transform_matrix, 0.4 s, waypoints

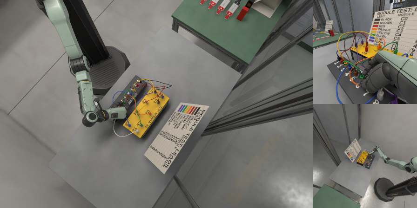R 659 64 84, -47 38 -80, 63 78 0, 6, tips 21 38 148, 21 73 149, 8 53 83, -13 48 76. Base. Camera 997 122 1289, -19 11 -98, 46 89 0
matrix: -0.617 0.631 -0.471 0.659 0.503 0.776 0.381 0.064 0.606 -0.001 -0.796 0.084; gripper: 0.006; thumb: 0.021 0.038 0.148; index: 0.021 0.073 0.149; middle: 0.008 0.053 0.083; ring: -0.013 0.048 0.076
base: 0.000 0.000 0.000

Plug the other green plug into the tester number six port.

matrix: -0.615 0.631 -0.473 0.672 0.501 0.776 0.384 0.053 0.609 0.000 -0.793 0.113; gripper: 0.015; thumb: 0.018 0.032 0.149; index: 0.021 0.078 0.150; middle: 0.008 0.053 0.088; ring: -0.013 0.048 0.080
